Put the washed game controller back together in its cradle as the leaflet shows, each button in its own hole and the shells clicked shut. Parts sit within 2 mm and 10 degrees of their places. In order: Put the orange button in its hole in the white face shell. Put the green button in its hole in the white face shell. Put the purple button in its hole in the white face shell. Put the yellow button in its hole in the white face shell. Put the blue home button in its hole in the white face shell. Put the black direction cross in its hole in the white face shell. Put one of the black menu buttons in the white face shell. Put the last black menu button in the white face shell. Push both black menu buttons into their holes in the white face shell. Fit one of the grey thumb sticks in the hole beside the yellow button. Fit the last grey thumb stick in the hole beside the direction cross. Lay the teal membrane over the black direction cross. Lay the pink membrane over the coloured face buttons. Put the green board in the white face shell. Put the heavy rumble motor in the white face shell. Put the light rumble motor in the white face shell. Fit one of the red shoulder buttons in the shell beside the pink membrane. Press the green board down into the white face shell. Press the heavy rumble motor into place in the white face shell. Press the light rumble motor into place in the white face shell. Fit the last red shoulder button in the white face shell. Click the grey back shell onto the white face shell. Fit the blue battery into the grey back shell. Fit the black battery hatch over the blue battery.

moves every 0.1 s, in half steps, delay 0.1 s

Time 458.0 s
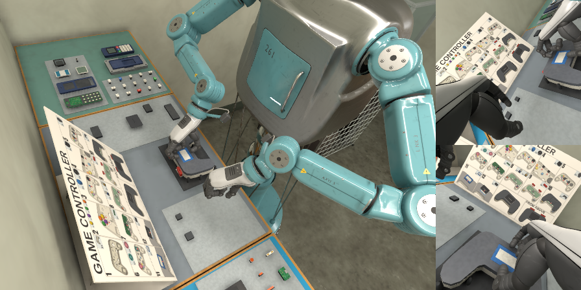C549 R501679388515597480414503449024t516520607i516574608m506544569e490627480 L525662345500600500599500511021t515478624i515428625m507457574e614609313

R503498499511500509500m500500504
R503496499522500518500t500501499m500500503
R503496499527498521500m500500502
R504496500525498517500
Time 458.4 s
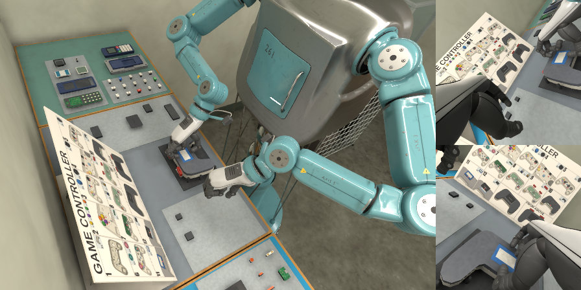C549 R501679388509599488414501449024t516520607i516574607m506543573e491627476 L525662345500600500599500511021t515478624i515428625m507457574e614609314

R503498499514500511500
R500500500507500504500
hold
hold
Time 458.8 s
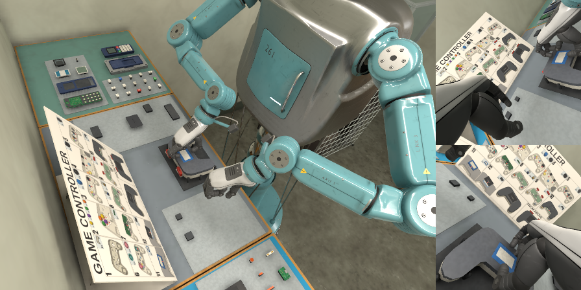C549 R501679389500600500414500448023t516521606i516574607m506543574e492627469 L525662345500600500599500511021t515478624i515428625m507457574e614609314

R500502500t500503500i500497500
Rt501508500i501492500
R499502502t501511500i501488500
R497502501t501509500i502488500
